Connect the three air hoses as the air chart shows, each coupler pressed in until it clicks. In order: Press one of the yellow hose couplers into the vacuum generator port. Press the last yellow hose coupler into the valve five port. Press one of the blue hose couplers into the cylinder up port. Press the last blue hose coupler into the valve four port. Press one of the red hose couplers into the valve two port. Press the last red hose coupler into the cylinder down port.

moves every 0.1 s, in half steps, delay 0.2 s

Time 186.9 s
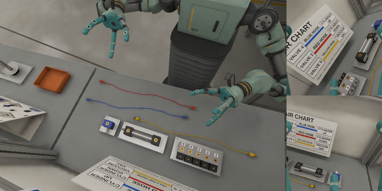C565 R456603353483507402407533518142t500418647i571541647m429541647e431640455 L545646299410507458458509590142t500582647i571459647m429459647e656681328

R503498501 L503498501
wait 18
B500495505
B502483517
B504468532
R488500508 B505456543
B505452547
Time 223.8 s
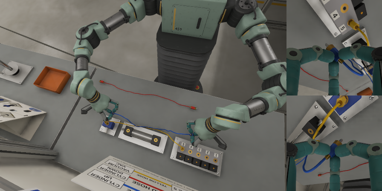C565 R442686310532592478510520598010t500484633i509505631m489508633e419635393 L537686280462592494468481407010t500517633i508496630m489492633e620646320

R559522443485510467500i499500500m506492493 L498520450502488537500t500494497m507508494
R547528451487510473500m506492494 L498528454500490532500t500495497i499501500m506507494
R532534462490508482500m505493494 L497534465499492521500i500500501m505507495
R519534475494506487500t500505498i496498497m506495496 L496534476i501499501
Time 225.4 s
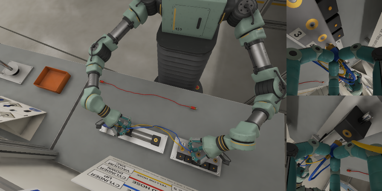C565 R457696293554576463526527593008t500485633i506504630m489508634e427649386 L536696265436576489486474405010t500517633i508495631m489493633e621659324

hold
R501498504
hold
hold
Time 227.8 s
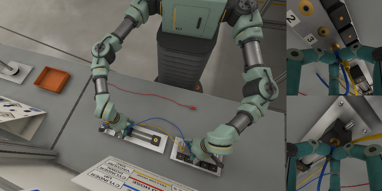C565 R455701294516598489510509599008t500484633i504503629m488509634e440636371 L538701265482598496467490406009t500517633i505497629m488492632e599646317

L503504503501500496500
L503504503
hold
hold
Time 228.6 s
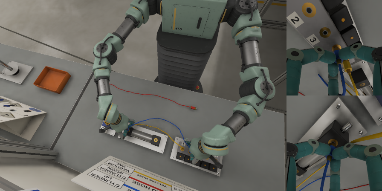C565 R455701294513599491508508599008t500485633i504503629m488509634e441635370 L538701265486599497467492406009t500517633i506497629m489491632e596645317

R489512506 L501512504
R489514506 L503512503
R491514505
hold
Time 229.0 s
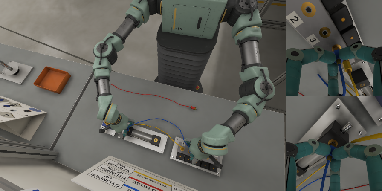C565 R455701295513599491508508599008t500485633i504503629m488509634e442635370 L538701265485599497466492406009t500517632i506497629m489491633e596646317

hold
hold
hold
R495508504t500508495i497498497m511491491 L503508501t500492496i496502497m509508493
R495506504t500501498i505502501m503496496 L503506501t500498498i504497501m501503497
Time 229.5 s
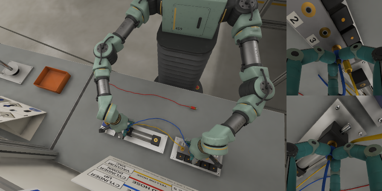C565 R454702295513599491508508599008t500485633i504503629m488509634e442635370 L538701265485599496466492406009t500517632i506497629m489491633e596646317

R495504504t500497500i511506503m496500498 L501504502t500502500i510494503m495500500
R497502503t500496500i513507504m495500499 L499502503i511493504m494500500
R503498501t500496501m495500499 L497498503t500503501m493500501
R508494499501500502500i505502501 L495492504
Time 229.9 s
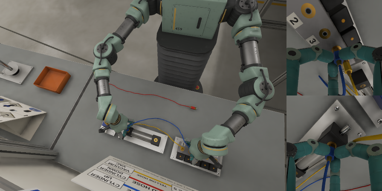C565 R454703295512599492508507599017t500482632i512507631m485509632e441635370 L538702265486599497466492406017t500518632i513492631m486491632e596646317

R515492499t500499500i501500500m499500500 L493490504t500501500i501500500m499499500
R516492499t500501500m501500500 L492492502
R516494499t500506500i496498500m503499501 L492496501t500495500i496502500m504501500
R512496498m504498500 L491496499i496502500m504502500
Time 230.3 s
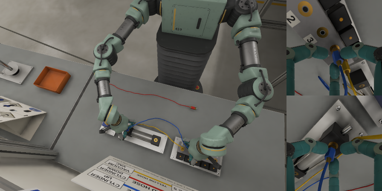C565 R455702294511599492508507599023t500480633i517509632m483509632e443635369 L536702265486599497467493406023t500520632i517490633m483490633e595645317

R508500499t500505500i496498500m504498500 L492498501t500495500i496502500m504502500
Rt500504500i496498500m505498500 L496498501t500496500i496503500m504503500
R503500503t500504500i496497500m504498500 L499500504t500496500i496503500m504503500
R501502504t500502500i501500500m502499500 L501502504t500501500i500501500m500501500
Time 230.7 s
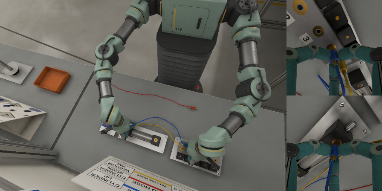C565 R457702293511599492508507599013t500486633i513507633m487507633e444635368 L535702264486599497467493406014t500514633i512493633m487492633e593645317

R501504504t500507495i490494493m509495493 L503504503t500493495i490506493m510506493
R499510504t500513490i482489485m518490485 L505510503t500486490i481511484m519511484
R497514505t500517486i477486479m523487479 L505512503t500481486i476514478m524513478
R499518504t500517487i476486478m523487479 L503516503
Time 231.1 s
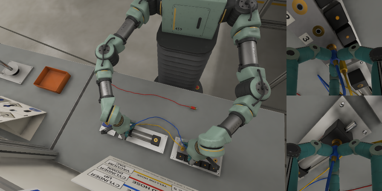C565 R457702293511599492508507599009t500489632i512507632m489506632e444635368 L535702264486599497467492406010t500512632i511493632m488494632e593646317

R501522504m522487480 L501522504m523512480
R503526503 L501526504t500484489
R501526504 L501526502
hold
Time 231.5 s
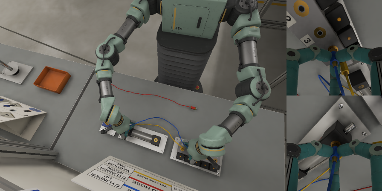C565 R456704293511599491508508599009t500489631i512507632m489506631e444636368 L536703264486599496467492406009t500511631i510492632m488494631e593646317

hold
hold
Rt500514489i479487482m519489483 Lt500487490i481513482m521510483
R501516504t500503496i491494492m508495493 Lt500497496i493507491m510504492
R501512504t500490501i505502499m494504500 L501512504t500510501i507498499m495496500
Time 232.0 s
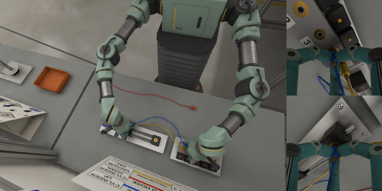C565 R456704293511599491508508599009t500489631i512507632m489506631e445637368 L536704264486599497467492406009t500511631i510492632m488494631e593647317

R501506504t500485503i511506501m488507502 L501506502t500514503i513495501m490492501
R501494504t500484504i513508502m487509503 L501496502t500515504i514493503m488491503
R497474505t500491501i509506502 L503478503t500508501
R495456512t500498499i504502501m497502501 L507464508i504498501m497498501
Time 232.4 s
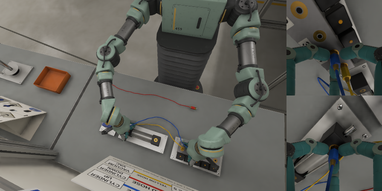C565 R456706293511599493508506599030t500476633i519511632m480511632e444637368 L536706264486599497467493406030t500524633i519489632m480489632e593647317

R491446518 L512454511t500499499
R483436526i500499500 L518446511499500498500t500499500i499501500
R476434535501500504500t500503500i498499500m502499500e470470524 L523438513t500497500i497501500m502501500
R469440559505498509500t500505499i496498498m504498498 L526438527500504494500t500495499i495503498m504503498
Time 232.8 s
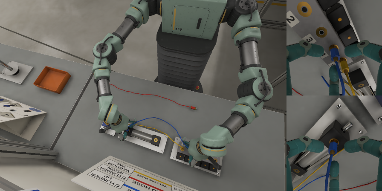C565 R454698295511599492508507599037t500473632i523513633m477513633e440632370 L537699265486599497467492406037t500526632i523487633m477487633e596644317

R465448581506494513500t500502500i498499500m502499500 L526442548499506490500t500498500i498501500m502501500
R464462604510492518500t500504498i494497497m507496497 L521454577498512482500t500496498i493504496m507504496
R463474619511492522500t500499501i501500501m500500501 L518466599496516476500t500501501i501499501m500500501
R464486629515492527500 L510478615498518469500m499499501
